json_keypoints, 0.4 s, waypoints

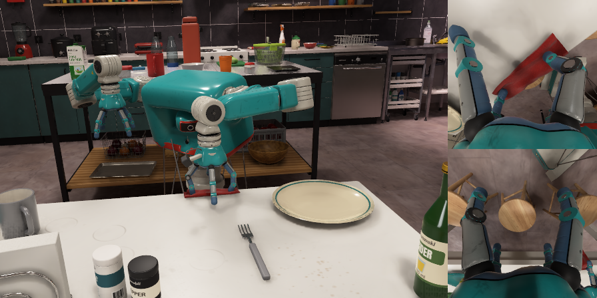R 447 9 102, 0 0 -100, 0 100 0, 126, tips 0 -73 123, 72 0 123, 0 72 123, -72 0 123. L 485 463 13, 0 1 -100, 70 -71 0, 86, tips 0 50 123, 92 0 112, 0 -50 123, -95 0 110. Camera 1182 1079 426, -74 -60 -31, -63 78 -3
{"right": {"points": [446.8, 9.0, 222.0, 447.1, -64.4, 102.2, 446.9, 81.7, 101.7], "thumb": [0.0, -72.5, 123.2], "index": [72.4, 0.0, 123.3], "middle": [0.0, 72.4, 123.3], "ring": [-72.4, 0.0, 123.3]}, "left": {"points": [484.7, 462.3, 133.1, 522.1, 425.2, 13.0, 447.6, 500.6, 13.3], "thumb": [0.0, 49.5, 123.1], "index": [92.0, 0.0, 112.2], "middle": [0.0, -49.9, 123.0], "ring": [-94.9, 0.0, 109.8]}}

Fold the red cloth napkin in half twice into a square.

{"right": {"points": [447.0, 9.5, 222.0, 447.2, -64.0, 102.3, 447.0, 82.1, 101.7]}, "left": {"points": [487.7, 465.0, 129.6, 525.0, 427.6, 9.8, 451.2, 502.1, 9.4], "thumb": [0.0, 48.9, 123.2], "index": [95.9, 0.0, 108.3], "middle": [0.0, -49.1, 123.8], "ring": [-96.8, 0.0, 108.3]}}
